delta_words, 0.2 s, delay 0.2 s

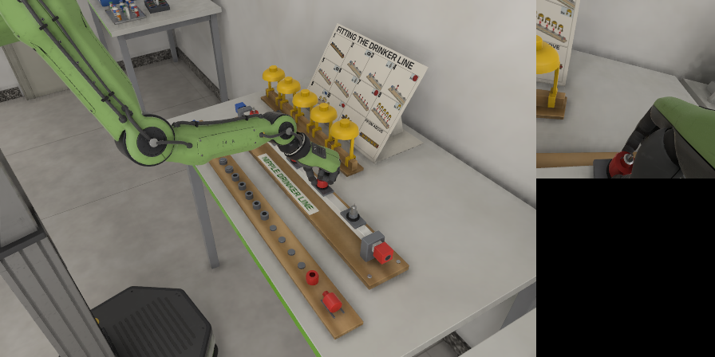R 91 689 826, 0 99 17, 100 0 -4, 12, tips 15 28 124, 15 65 125, 6 45 63, -10 43 56. Base. Camera 786, -4 63 77, 100 7 0

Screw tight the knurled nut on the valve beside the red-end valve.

R near 1 tipaway 11 cw 10 tipright 1 close 12t503508498i501492498m500500500r500500500 B500500500
